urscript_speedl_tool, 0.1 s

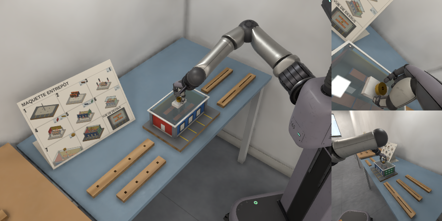R 50 941 1059, 1 100 -1, -52 1 85, 23, tips 13 15 105, 12 64 106, 5 37 59, -8 35 51. Base. Camera 1809, -1 69 72, 100 1 0

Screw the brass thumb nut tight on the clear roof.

speedl(in_tool([0.002, -0.007, -0.004, 0.02, -0.02, -2.02]), a=5)
rq_move(184)
set_thumb([0.000, 0.000, 0.000])
set_index([0.000, 0.000, 0.000])
set_middle([0.000, -0.008, 0.021])
set_ring([0.000, -0.006, 0.018])
set_base([0.000, 0.000, 0.00])
